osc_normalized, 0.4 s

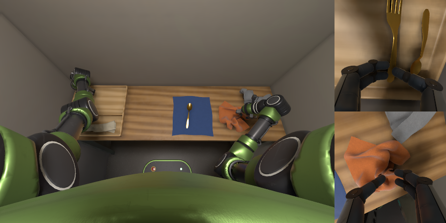R 422 -459 100, 14 -21 -97, -28 -95 17, 18, tips 0 -19 145, 12 17 147, -12 17 147. L 603 547 19, 0 0 -100, 5 100 0, 5, tips 0 12 129, 12 -10 130, -12 -10 130. Base. Head 0 66. Camera 94 0 889, 41 0 -91, 0 -100 0

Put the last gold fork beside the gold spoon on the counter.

[0.000, 0.000, -0.072, 0.000, 0.000, 0.000, 0.71, 0.000, 0.000, 0.000, 0.000, 0.000, 0.000, 0.000, 0.000, 0.000, -0.001, 0.001, -0.068, 0.000, 0.000, 0.000, 1.00, 0.000, 0.000, 0.000, 0.000, 0.000, 0.000, 0.000, 0.000, 0.000, 0.000, 0.000, 0.000, 0.000, 0.000]
